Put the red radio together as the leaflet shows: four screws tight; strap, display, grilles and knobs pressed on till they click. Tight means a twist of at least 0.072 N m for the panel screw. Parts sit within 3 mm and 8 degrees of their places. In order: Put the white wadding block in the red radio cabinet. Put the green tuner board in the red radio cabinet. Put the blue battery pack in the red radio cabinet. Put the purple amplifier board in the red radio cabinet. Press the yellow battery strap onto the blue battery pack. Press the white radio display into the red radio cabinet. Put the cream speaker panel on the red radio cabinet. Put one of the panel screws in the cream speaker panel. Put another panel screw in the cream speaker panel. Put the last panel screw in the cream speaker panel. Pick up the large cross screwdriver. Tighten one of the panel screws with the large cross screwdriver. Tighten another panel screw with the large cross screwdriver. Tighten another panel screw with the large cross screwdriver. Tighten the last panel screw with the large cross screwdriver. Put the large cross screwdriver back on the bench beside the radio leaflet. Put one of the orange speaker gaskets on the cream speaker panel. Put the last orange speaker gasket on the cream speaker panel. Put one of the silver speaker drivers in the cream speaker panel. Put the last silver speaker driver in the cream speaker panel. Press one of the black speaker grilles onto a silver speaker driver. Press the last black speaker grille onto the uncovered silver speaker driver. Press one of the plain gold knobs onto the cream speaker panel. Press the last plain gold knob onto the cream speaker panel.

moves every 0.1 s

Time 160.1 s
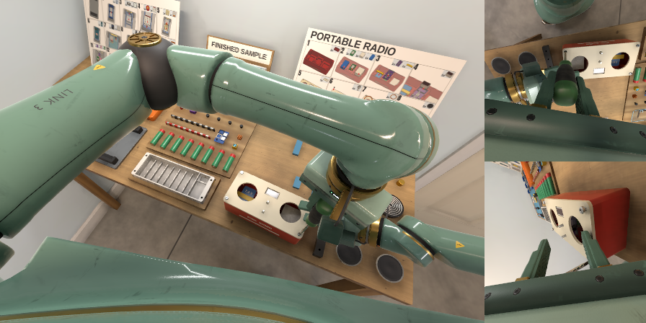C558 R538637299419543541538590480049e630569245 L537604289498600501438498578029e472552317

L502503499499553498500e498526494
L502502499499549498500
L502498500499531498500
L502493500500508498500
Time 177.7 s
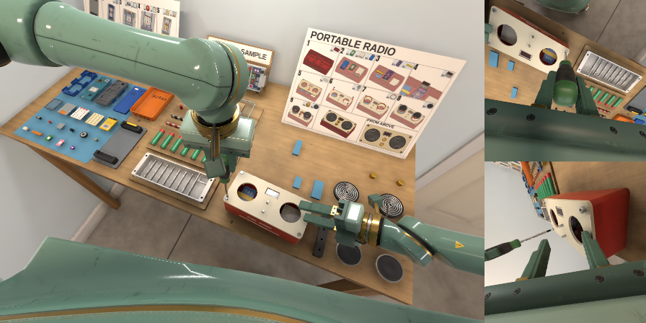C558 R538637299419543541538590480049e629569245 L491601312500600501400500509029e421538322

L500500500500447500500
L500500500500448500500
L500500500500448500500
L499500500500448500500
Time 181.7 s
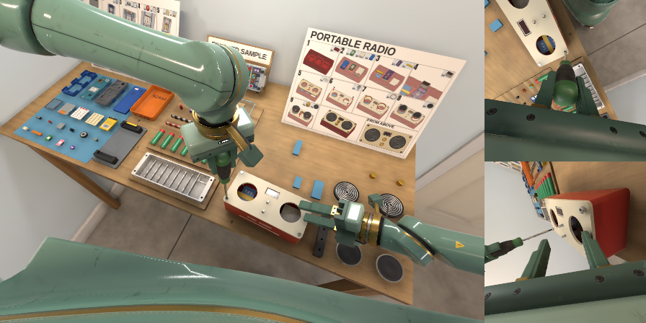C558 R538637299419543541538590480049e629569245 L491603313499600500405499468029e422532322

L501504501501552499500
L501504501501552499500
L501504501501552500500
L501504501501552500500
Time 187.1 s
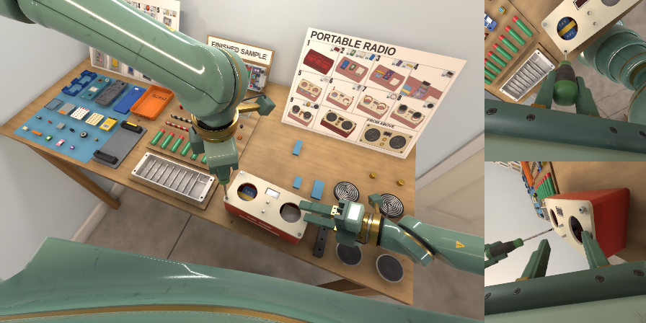C558 R538637299419543541538590480049e630569245 L491603312499600501511501401029e426520321

L500503502499553500500
L501503502499553500500
L501503501500553499500
L501503501500553499500
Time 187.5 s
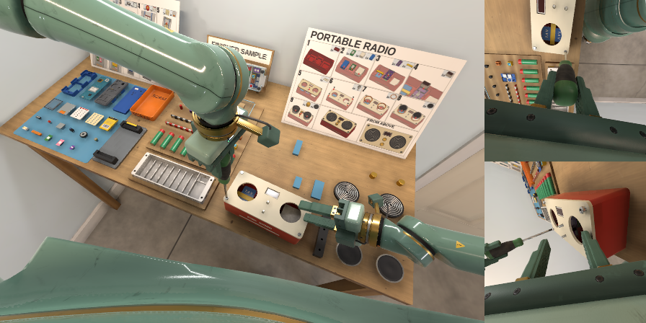C558 R538637299419543541538590480049e630569245 L491603312499600501437500423029e424526322

L501503501500553499500
L502503501500553499500
L502503501500553499500
L502503501500552499500e496520500
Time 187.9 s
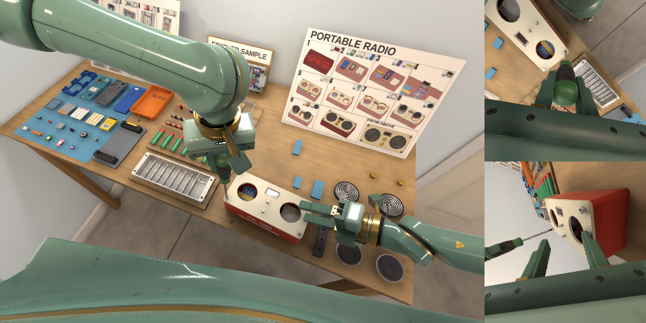C558 R538637299419543541538590480049e630569245 L491603313499600500400499492029e423531322

L502503500500552499500
L502503500500553499500
L502503500500553499500
L502503500500553498500
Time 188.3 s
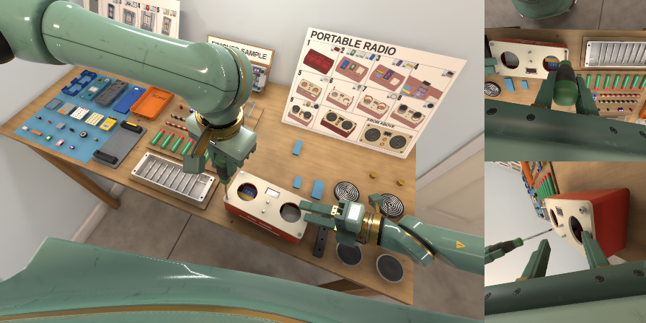C558 R538637299419543541538590480049e630569245 L492603312498600501424498565029e423537322

L501503500500553498500
L501502500500549498500
L501498500500531498500
L501493500500508498500
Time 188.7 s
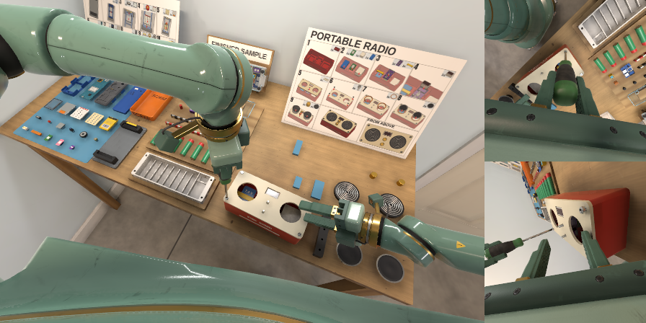C558 R538637299419543541538590480049e630569245 L492603312498600501479499598029e422542322

L502493500500480498500
L500497500500458499500
L500499500500449500500
L500500500500448500500
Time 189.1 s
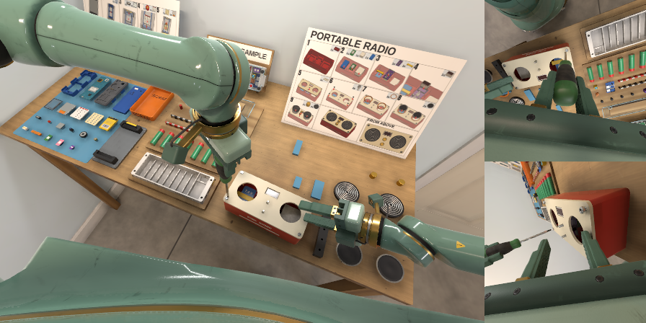C558 R538637299419543541538590480049e630569245 L492601312500600501434500575029e422537322

L500500500500448500500
L499499500500447500500
L499499500500447500500
L500500500500448500500
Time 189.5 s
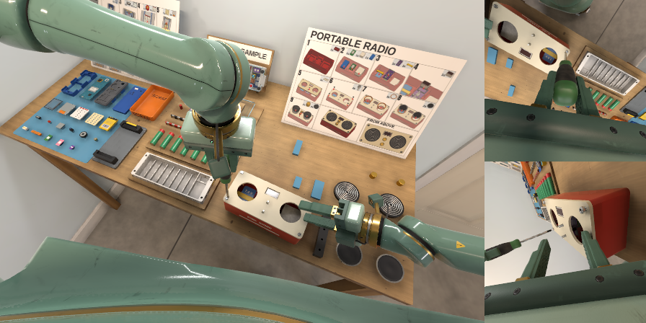C558 R538637299419543541538590480049e630569245 L492601312500600501400500504029e423531322

L500500500500448500500
L499500500500448500500
L499499500500447500500
L500499500500447500500
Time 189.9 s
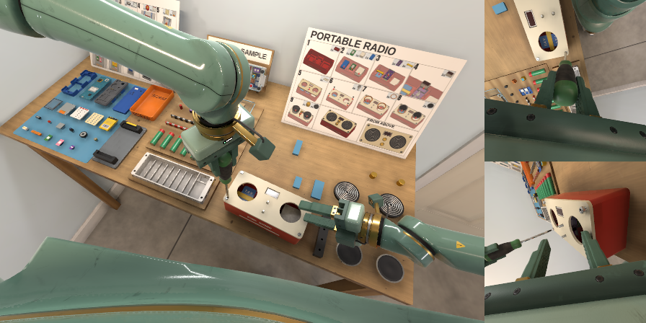C558 R538637299419543541538590480049e630569245 L492601312500600501427500431029e425524322

L500499500500448500500
L500500500500448500500
L499500500500448499500
L499499500500447499500
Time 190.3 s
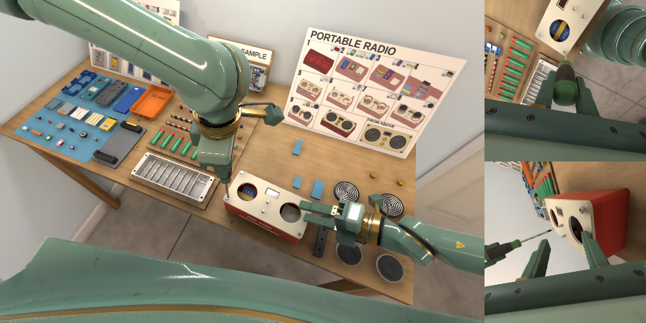C558 R538637299419543541538590480049e630569245 L492601311500600501498501400029e427518321

L500499500500447500500
L500500500500447500500
L499500500500448500500
L499500500500448500500
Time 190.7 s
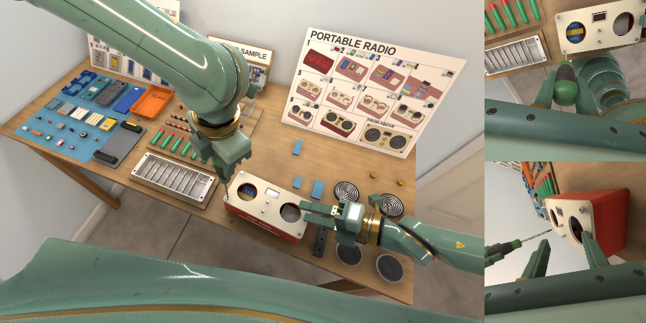C558 R538637299419543541538590480049e629569245 L492601311500600501571501430029e430511319

L500499500500448500500
L500499500500447500500
L500499500500447499500
L499500500501451499500e508487495
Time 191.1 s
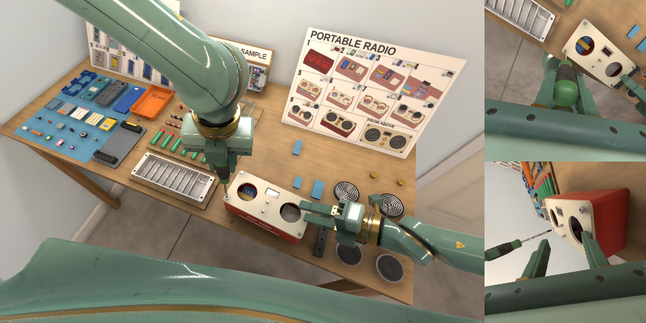C558 R538637299419543541538590480049e629569245 L492601311500600501600500503029e434504317

L499500500501470500500
L500499500500490500500
hold
hold
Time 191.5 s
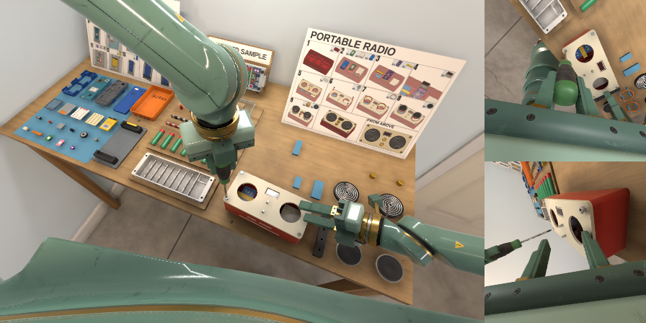C558 R538637299419543541538590480049e629569245 L492602311500600501595500530029e436502316

L500502500
L500504500
L500506500
L500506500500504500500
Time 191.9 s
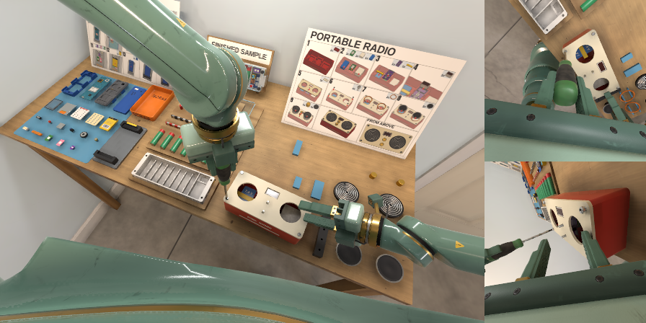C558 R538637299419543541538590480049e629569245 L492603311500600501596500530029e436503317

L499505500500522500500
L499504500499542500500
L499504500499551500500
L499504500499552500500
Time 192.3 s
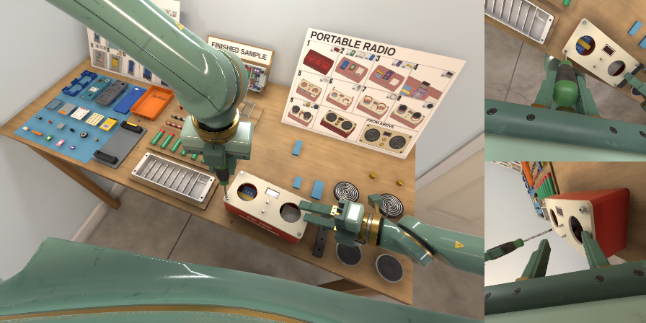C558 R538637299419543541538590480049e629569245 L491603311500600501598501478029e433507318

L499504500499553500500
L499504501499553500500
L499504501499553500500
L499504501499553500500
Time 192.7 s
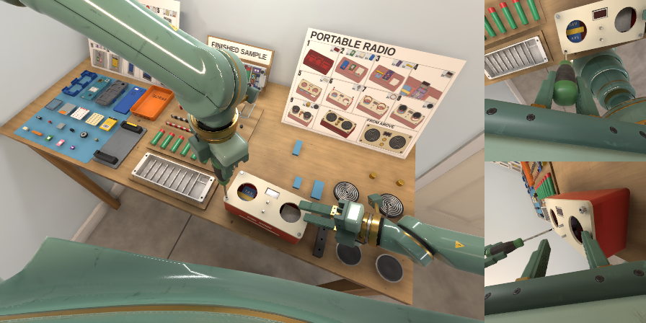C558 R538637299419543541538590480049e629569245 L491603312499600501552501415029e429514320

L500504501500553500500
L500504501500553500500
L500504502500553500500
L501504502500554500500
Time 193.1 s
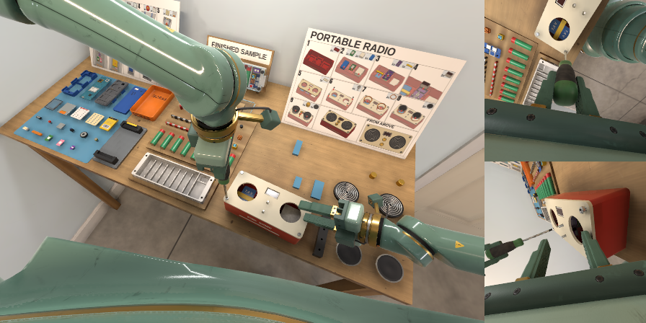C558 R538637299419543541538590480049e629569245 L491603312499600501475501403029e426520321

L501504501500553500500
L501504501500553500500
L501504501500553499500
L501504501500553499500
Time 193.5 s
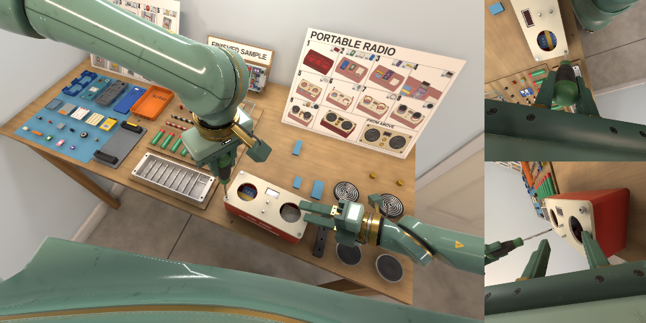C558 R538637299419543541538590480049e629569245 L491604313499600501413500450029e424526322

L502504501500553500500
L502504501500553500500
L502504500500553499500
L501504500500553499500
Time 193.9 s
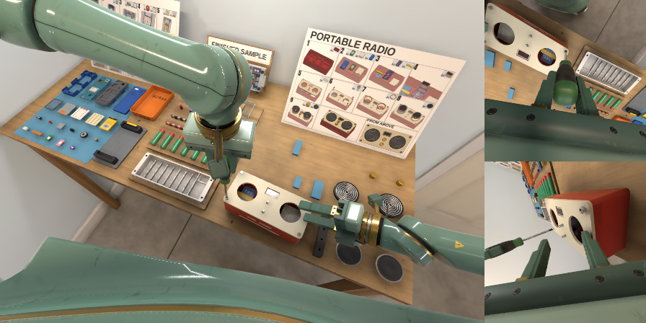C558 R538637299419543541538590480049e629569245 L492604313498600501404498527029e424531322

L501504500500553499500
L502504500500553499500e496522499
L502504500500553499500
L501503500500550499500
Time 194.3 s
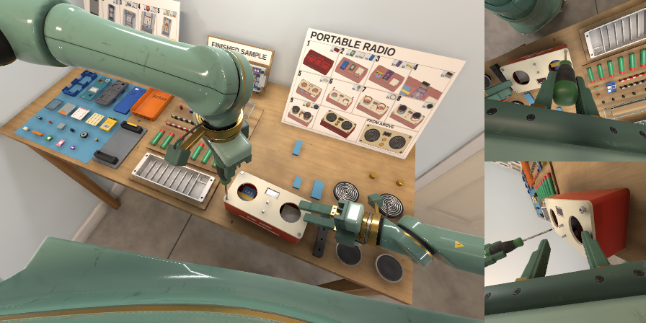C558 R538638299419543541538590480049e629569245 L492604312498600501453498588029e423538322

L501499500500530498500
L501494500500507498500
L501493500500480498500
L500497500500458499500
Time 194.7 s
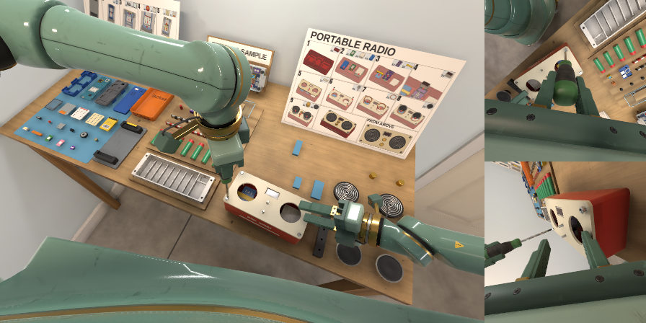C558 R538638299419543541538590480049e629569245 L492602312500600501464499593029e422538322

L500499500500449500500
L500500500500448500500
L499500500500448500500
L499499500500448500500
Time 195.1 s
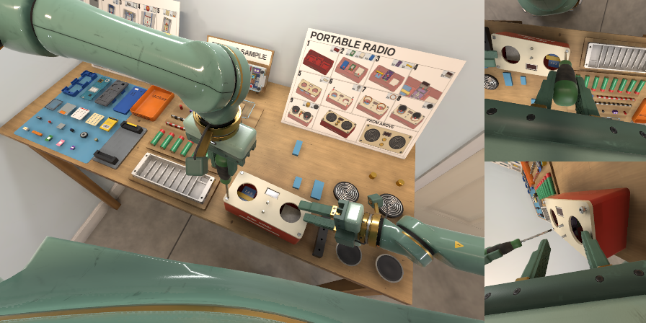C558 R538638299419543541538590480049e629569245 L492602312500600501409500541029e423532322

L500499500500447500500
L500500500500447500500
L500500500500448500500
L499499500500448500500
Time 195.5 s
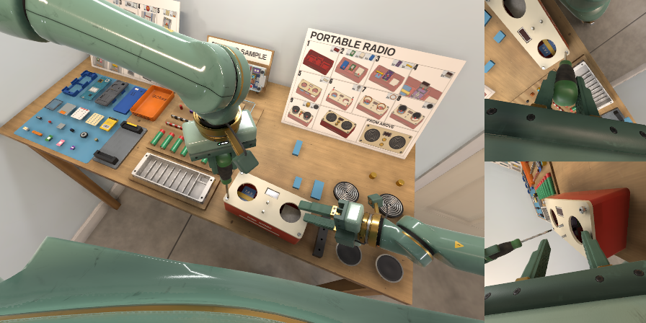C558 R538638299419543541538590480049e629569245 L492602312500600501407500463029e424526322

L499499500500447500500
L500500499500447500500
L500500499500448500500
L500499500500448499500
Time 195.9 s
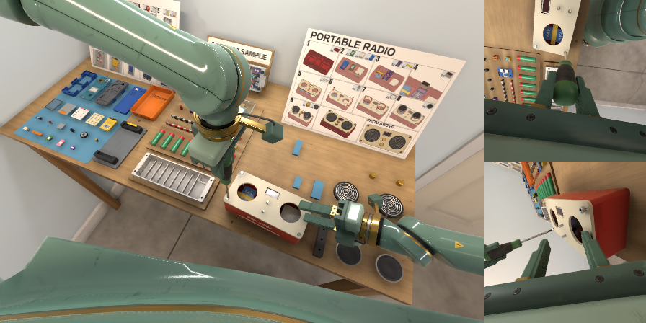C558 R538638299419543541538590480049e629569245 L492602312499600501463501407029e427519321

L499499500500448499500
L499500500500448500500
L500500500500447500500
L500499500500447500500
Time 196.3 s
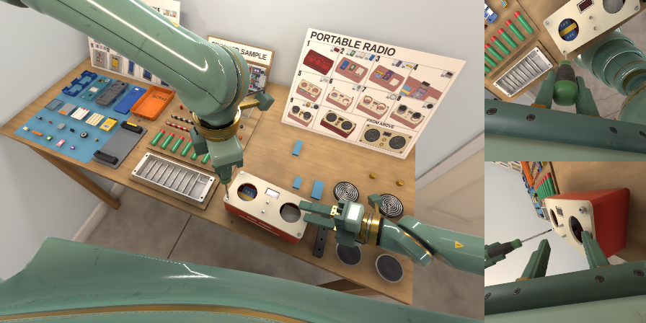C558 R538638299419543541538590480049e629569245 L492602312499600501541501409029e430513320

L499499500500447500500e510480494
L499500500500448499500
L500500500500448499500
L500499500500448500500
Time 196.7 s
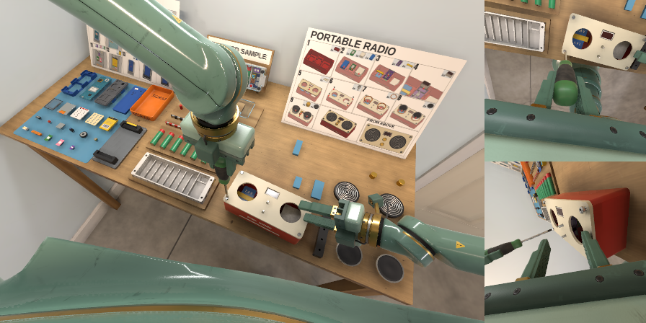C558 R538637299419543541538590480049e630569245 L492602311500600501594500466029e434505317

L499499500500447500500e510486494
L500500500501451500500e506493497
L500500500501470500500
L500499500500490500500
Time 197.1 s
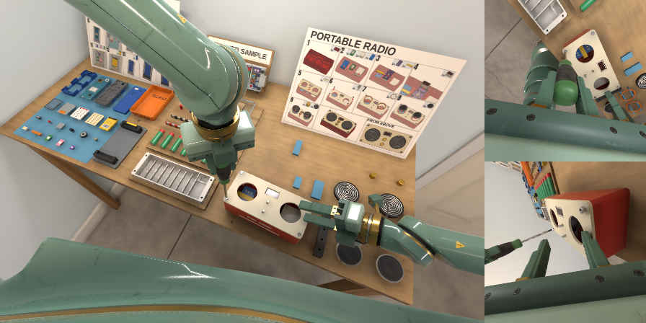C558 R538637299419543541538590480049e630569245 L492602311500600501595500531029e437501316

hold
L500500500500500500500
hold
hold
L500501500
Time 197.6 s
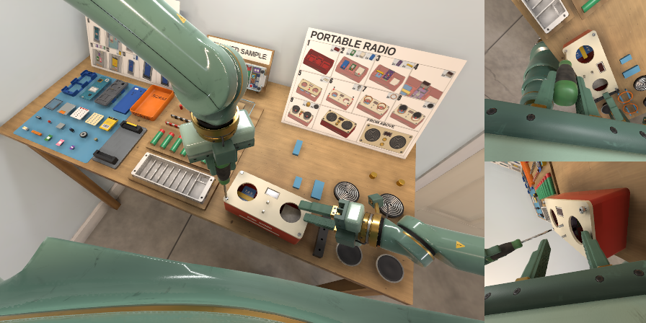C558 R538637299419543541538590480049e630569245 L492602311500600501595500532029e437501315

L501502500
L501505501
L500507501
L499504501
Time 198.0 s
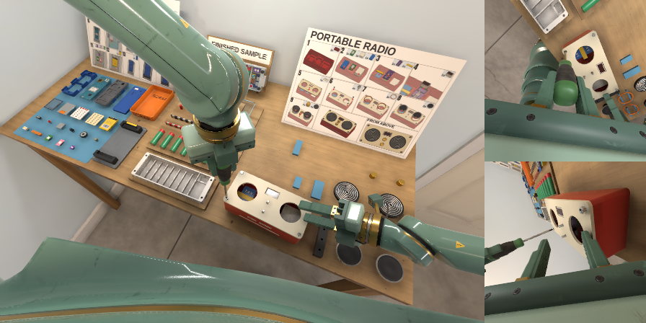C558 R538637299419543541538590480049e629569245 L492603312500600501595500532029e438502316

L498504502500503500500
L499504502500522500500
L499504502500543500500
L500504502500553500500
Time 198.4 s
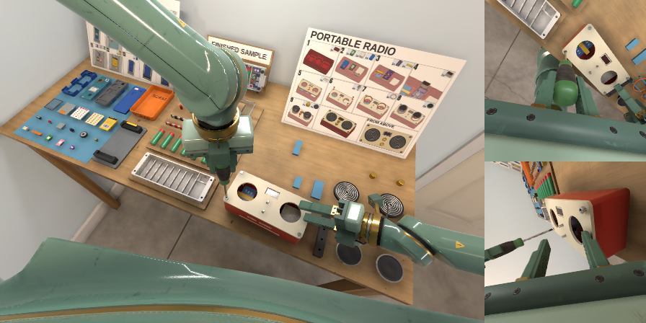C558 R538637299419543541538590480049e629569245 L491603312500600500600500499029e435505317

L500504501501554500500
L500504501501554500500
L500504502500554499500
L501504502500554499500
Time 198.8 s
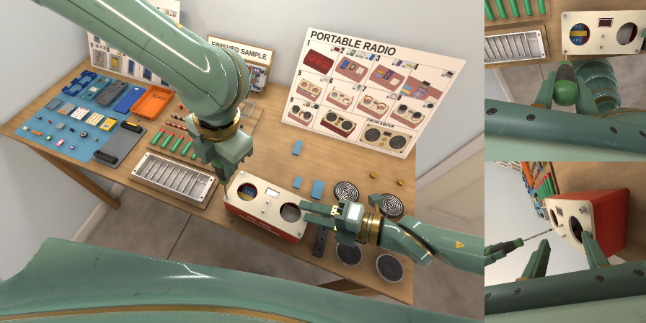C558 R538637299419543541538590480049e629569245 L491603312499600500568501427029e431511320

L501504501500555499500
L501504501500555499500
L501504501500555499500
L501504500500555498500
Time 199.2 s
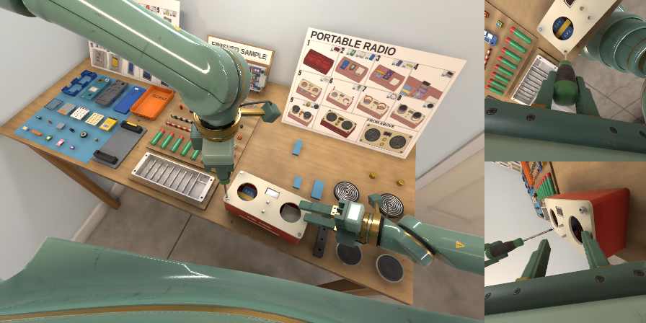C558 R538637299419543541538590480049e630569245 L491603312498600501492500400029e428518321

L501504500500554498500
L501504500500554499500
L502504500499555499500
L501504500499555499500
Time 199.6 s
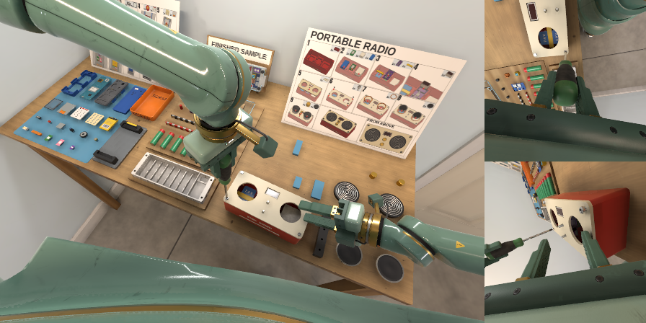C558 R538637299419543541538590480049e630569245 L491603312498600501422499438029e426524322

L501504500499551498500
L501504500499532498500
hold
hold
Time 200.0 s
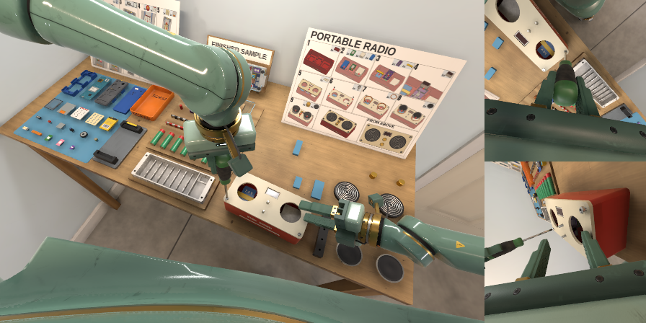C558 R538637299419543541538590480049e630569245 L492603312498600501402499482029e425527322

hold
L501504499500522499500
L501504499499544499500e494519500
L500504500499551499500
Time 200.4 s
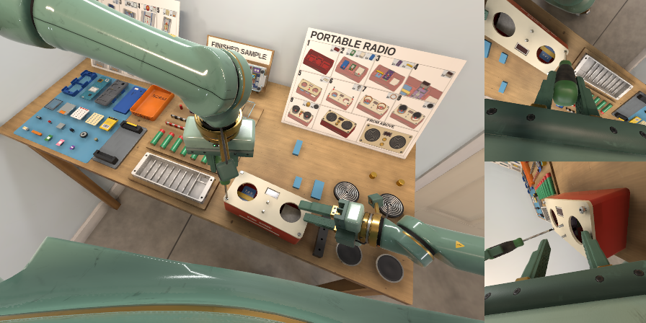C558 R538637299419543541538590480049e629569245 L492604312498600502401498514029e424530322

L500504500499552499500
L500504500499552499500
L500504500499551499500
L500504500499552499500
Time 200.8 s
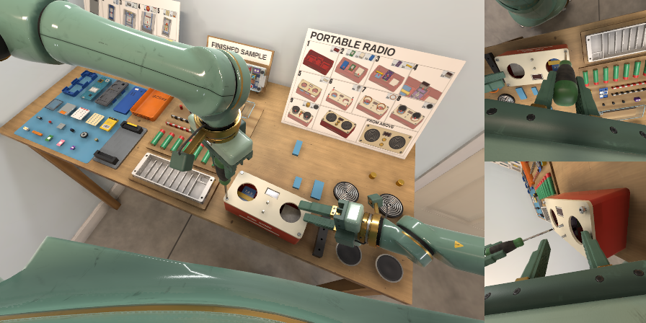C558 R538638299419543541538590480049e629569245 L492604312499600501440499580029e422537322

L500504500500549499500
L500504500500531499500
hold
hold
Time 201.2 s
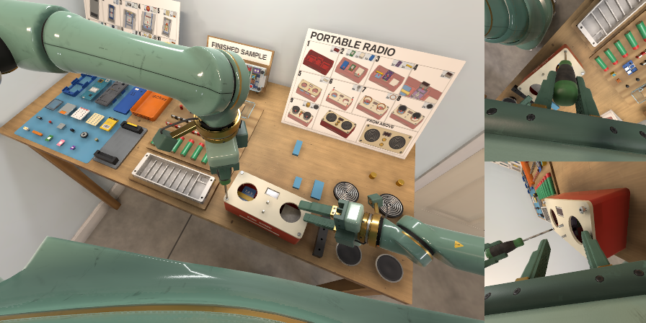C558 R538638299419543541538590480049e629569245 L491604312499600501482499598029e421540322

hold
L501498500
L501494500500497500500
L500494500500478500500
L500497500500458499500
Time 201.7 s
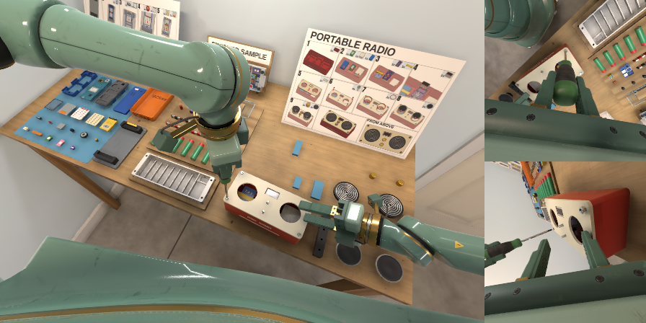C558 R538638299419543541538590480049e629569245 L492603312499600501468499595029e421538322

L500499500500450499500
L500499501500448500500
L500499500500447500500
L500500500500448500500
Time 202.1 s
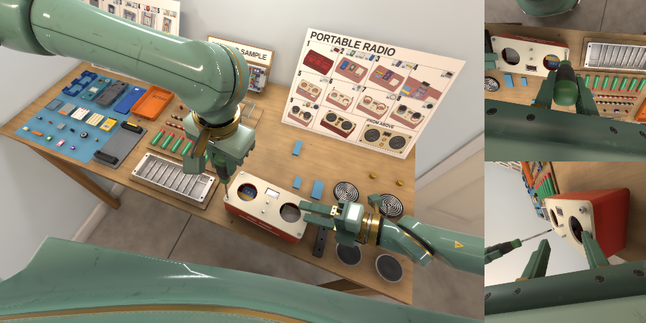C558 R538638299419543541538590480049e629569245 L492602312500600501410500543029e422532322

L499500500500448500500
L499500500500448500500
L500499500500448500500
L500499500500448500500
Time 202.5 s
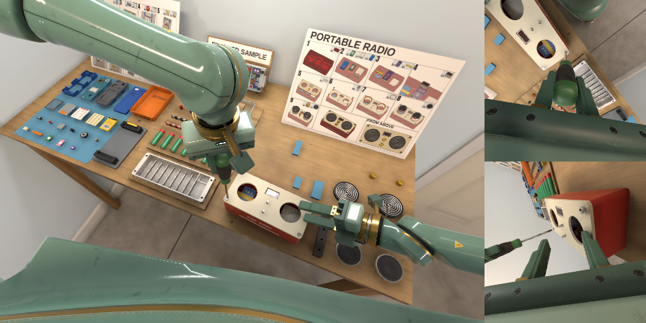C558 R538638299419543541538590480049e629569245 L492602312500600501406500466029e424526322

L500500500500447500500
L500500500500448500500
L500499501500448500500
L500499500500447500500
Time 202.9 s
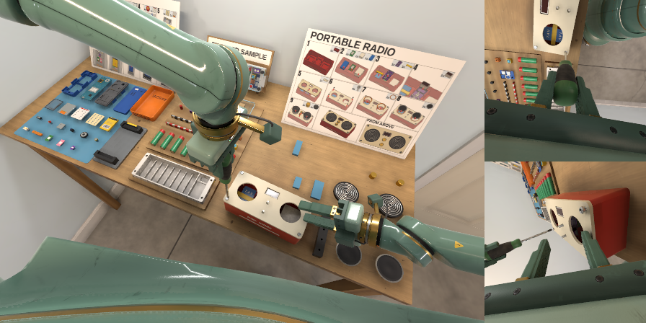C558 R538638299419543541538590480049e629569245 L492602312500600501459501409029e426519321

L499500500500447500500
L499500500500448500500
L500500500500448499500
L500499500500448499500
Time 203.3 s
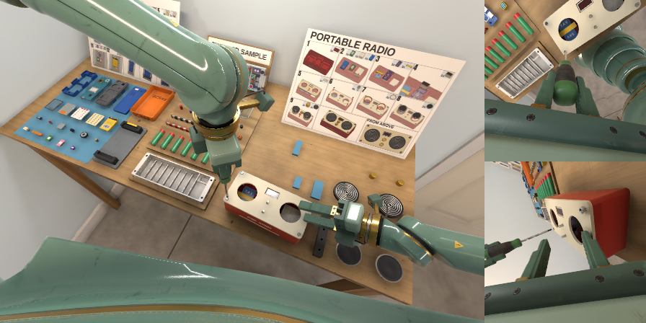C558 R538638299419543541538590480049e629569245 L491603312500600501537501407029e429513320

L500499500500448500500
L500500500500448500500
L500500501500448500500
L499499501500448500500
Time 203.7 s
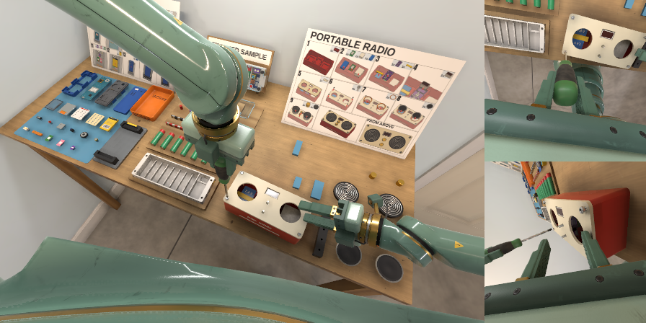C558 R538638299419543541538590480049e629569245 L492603312500600501593501463029e433506318

L499499500501448500500e509486494
L500499500501451500500e506492496
L500500500500469500500
L500500500
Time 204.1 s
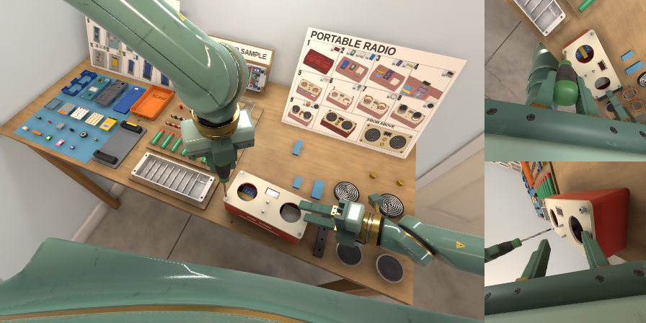C558 R538637299419543541538590480049e630569245 L491602312499600501596500527029e436502316

L500500500500499500500
hold
hold
L501500499
L502501498
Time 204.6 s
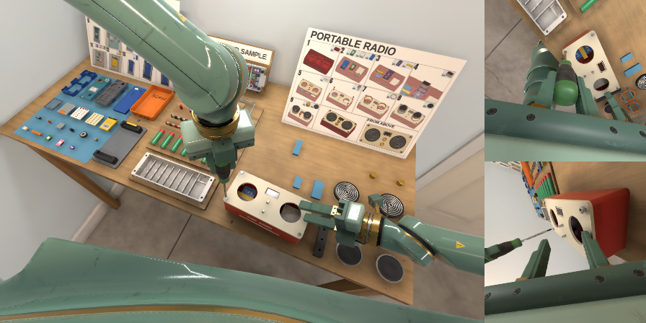C558 R538637299419543541538590480049e630569245 L492602312499600501596500528029e437502316

L501505498500499500500
L500508499
L500506501
L499504502500502500500
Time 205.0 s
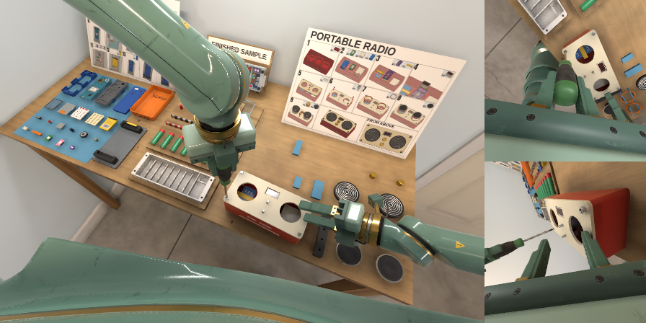C558 R538637299419543541538590480049e629569245 L492603312499600501596500529029e438503317

L499504502500508499500
L499504502500518500500
L500504502500532500500
L500504502500544500500
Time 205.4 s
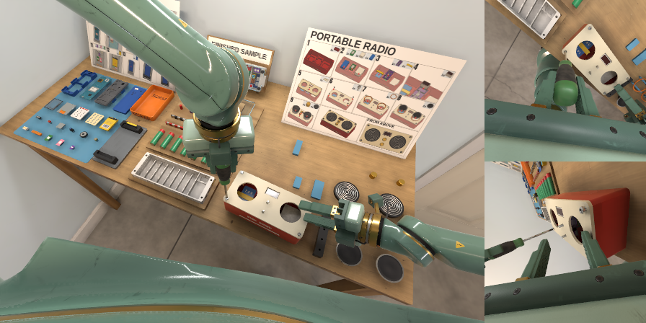C558 R538637299419543541538590480049e629569245 L492603312499600500600501502029e435505318

L500504501500550499500
L500504501500551499500
L501504501500551499500
L501504502500550499500
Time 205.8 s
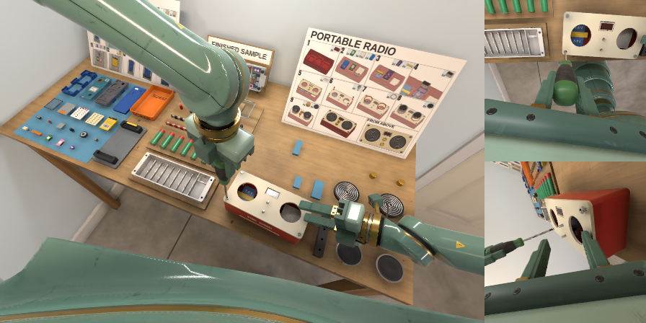C558 R538637299419543541538590480049e630569245 L492603312499600500574501433029e432511320

L501504501500551499500
L501504501500547499500
L501504501500529498500
L501504501500511498500
